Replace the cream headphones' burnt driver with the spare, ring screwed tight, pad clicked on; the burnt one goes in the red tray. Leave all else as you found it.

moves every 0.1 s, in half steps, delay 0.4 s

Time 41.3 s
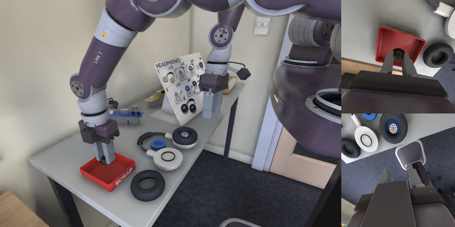C526 R526564377495600491563510577050e558444387 L444588353500600500591500458027e492484335

R501498503
hold
hold
hold
hold
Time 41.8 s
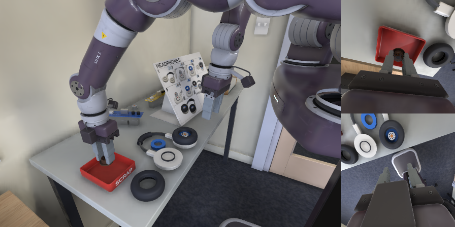C526 R526564378491599507562500578050e559444382 L444588353501600500591499458027e492484335

R504498501 L504496501
hold
hold
hold
L502522501
L504542501
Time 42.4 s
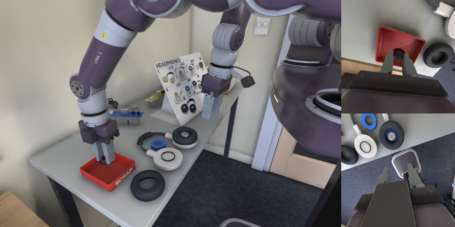C526 R525564378490599507562500578050e559444382 L444588353501600500591499458027e492484335

L504546501
L503536499499500502517
L503518499
hold
L502498501
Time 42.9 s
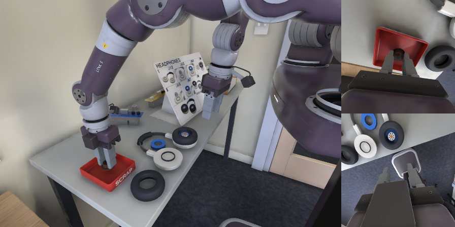C526 R525564378490599507562500578050e559444382 L444594353501600500591499458027e491488336

hold
hold
L502478501
L504456500
L509438493
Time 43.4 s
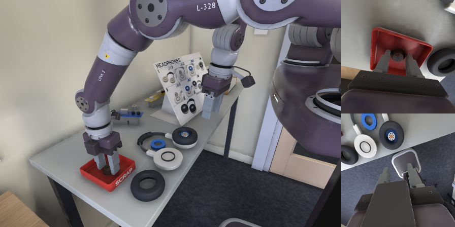C526 R526564378490599507562500578050e559444382 L444598353500600499591499458044e491492336

L514432480500500500524
L523450455
L533474433
L539492423
L539500425
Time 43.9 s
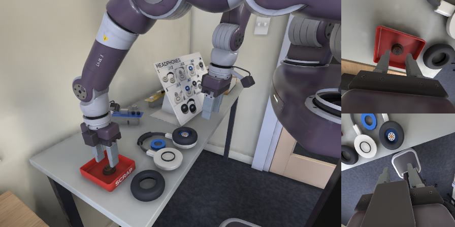C526 R525564378490599507562500578050e559444382 L445588352500600500591500458044e492484335

L533502440
L525502456
L513500475
hold
hold
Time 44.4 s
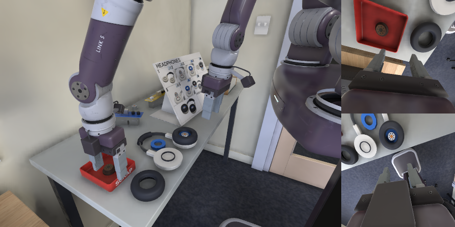C526 R525564378490599507562500578050e559444382 L454584334500600500591500458068e495471326

L504498501
B501500500
B506498500
B517496500
B530493500
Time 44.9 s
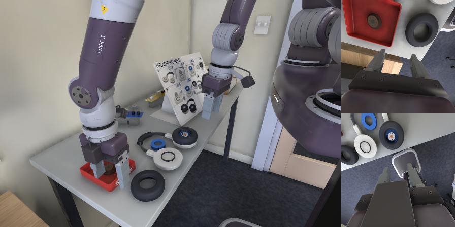C526 R525564378490599507562500578050e559444382 L456584330500600500591500458068e495469322

R495502507 B540490499
B549488499
B555487499
B558486499
B557486499
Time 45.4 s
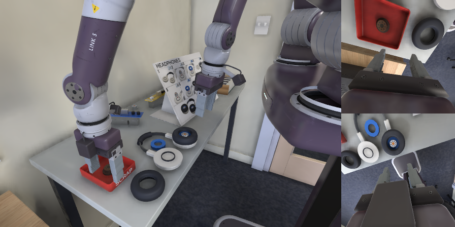C526 R519564383490599508562500578050e553444386 L449583335500600500591500458068e489469327

B554487499
B549489500
B542490500
B531492499
B519496499
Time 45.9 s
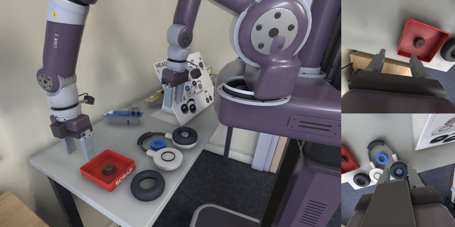C526 R493565403491599507563500578050e529444405 L423584355500600500591499458068e465469345

hold
R506498496502500501500
hold
hold
hold
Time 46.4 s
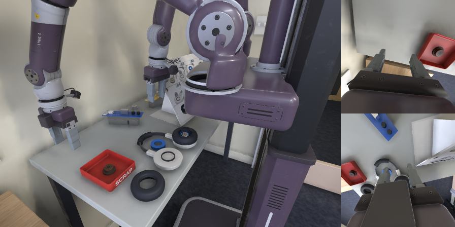C526 R479565414491599507563500578050e513444417 L409584367500600499591499458068e449469358

R499500504
L502498501
hold
hold
hold
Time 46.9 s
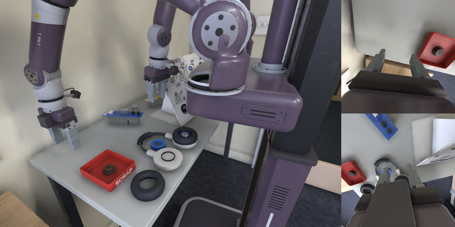C526 R479565414491599508563500578050e513444417 L410584366500600500591500458068e449469358

R477502515
R453504530
R431504543
R415504552
R409504558
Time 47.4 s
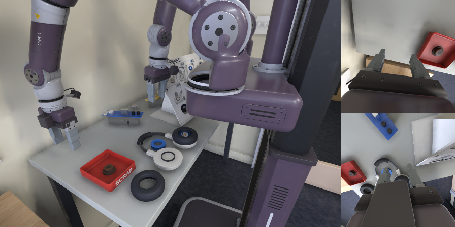C526 R479564414491599508563500578050e513444417 L410584366500600500591500458068e449469358

R410504561
R418508566
R431514573
R447520581
R462524586
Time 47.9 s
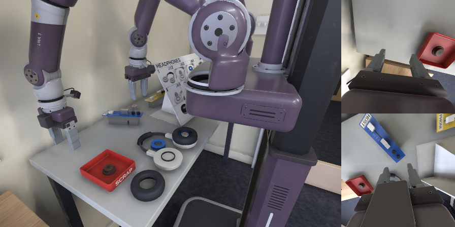C526 R459566425491599507563500578050e501450424 L410584366500600500591500458068e449469358

R482526589
R499528589
R509528586
R514526584
R515522571
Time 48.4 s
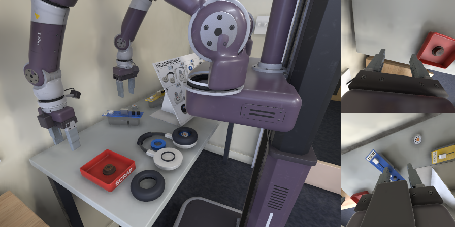C526 R442571445491599507563500578050e491460436 L410584366500600500591500458068e449469358

R512516555
R508508531
hold
R502498501
hold
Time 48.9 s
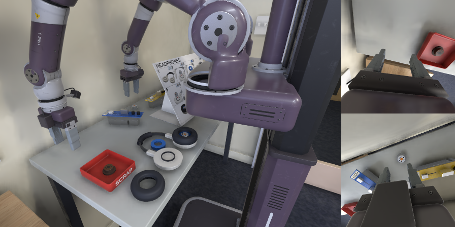C526 R443579469491599507563500578050e490467450 L410584366500600500591500458068e449469358

R502502501
R503524499
R504548499
R504562499
R503564499
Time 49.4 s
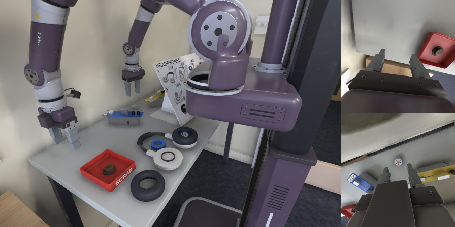C526 R443580472491599508563500578050e490468453 L410584366500600500591500458068e449469358

R503554499
R503540499
R503520499
hold
hold
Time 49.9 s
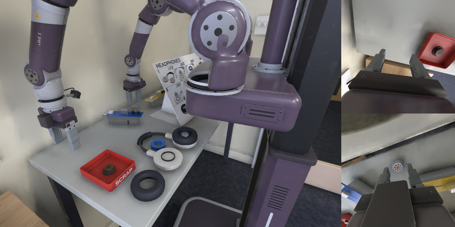C526 R444595472491599508563500578050e487479454 L410584366500600500591500458068e449469358

R503498499500500500460
R502498501500500500460
R502498501500500500460
R502498501500500500473
hold
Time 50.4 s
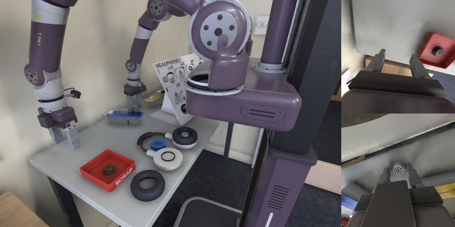C526 R444599471491599508563500578050e485483454 L410584366500600500591500458068e449469358

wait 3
R501474498
R500450494
R500432483
R496426469
R491432448
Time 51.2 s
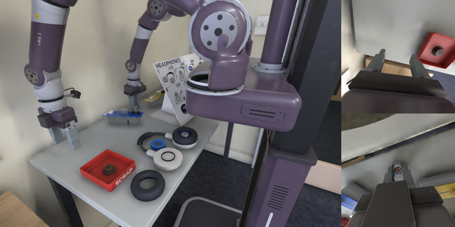C526 R444598471491599508563500578027e485483454 L410584366500600500591500458068e449469358

R487442429
R490448417
R494452411
R498462406
R501474403
